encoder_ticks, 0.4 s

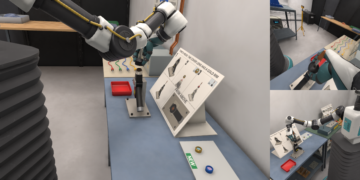R joints 42 33 68 72 -113 -48, 481 -354 242, -33 18 -93, 48 88 0, 35, tips 14 22 124, 24 71 125, 6 72 125, -10 42 56, -22 42 51. Torso joints 424. Base. Camera -329 -638 507, 84 31 -43, 37 -93 6
2523,2425,2825,2870,762,1504,35,14,22,124,24,71,125,6,72,125,-10,42,56,-22,42,51,424,0,0,2048

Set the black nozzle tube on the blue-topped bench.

2510,2437,2847,2888,765,1520,20,15,39,120,23,63,123,6,64,123,-10,43,56,-21,42,51,424,0,0,2048
